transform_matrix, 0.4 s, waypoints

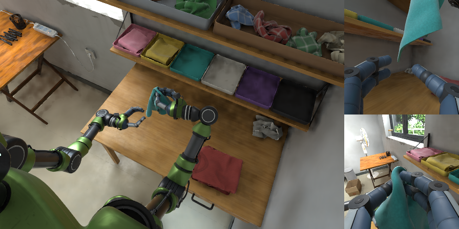R 598 -11 1237, 40 90 -16, 91 -41 0, 0, tips 0 -12 146, 12 5 147, -12 4 146. L 584 108 980, 65 -71 28, -74 -67 0, 32, tips 0 25 145, 12 -24 146, -12 -24 146. Base. Camera 120 -305 2017, 45 22 -86, 46 -89 1
right matrix: 0.063 0.912 0.405 0.598 0.148 -0.410 0.900 -0.011 0.987 0.003 -0.161 1.237; gripper: 0.000; thumb: 0.000 -0.012 0.146; index: 0.012 0.005 0.147; middle: -0.012 0.004 0.146
left matrix: -0.193 -0.738 0.646 0.584 0.208 -0.674 -0.708 0.108 0.959 -0.002 0.284 0.980; gripper: 0.032; thumb: 0.000 0.025 0.145; index: 0.012 -0.024 0.146; middle: -0.012 -0.024 0.146
base: 0.000 0.000 0.000

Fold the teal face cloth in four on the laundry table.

right matrix: 0.063 0.913 0.404 0.598 0.148 -0.409 0.901 -0.011 0.987 0.003 -0.160 1.237; thumb: 0.000 0.009 0.136; index: 0.012 -0.009 0.140; middle: -0.012 -0.010 0.140
left matrix: -0.269 -0.723 0.636 0.607 0.275 -0.690 -0.669 0.080 0.923 -0.005 0.384 0.983
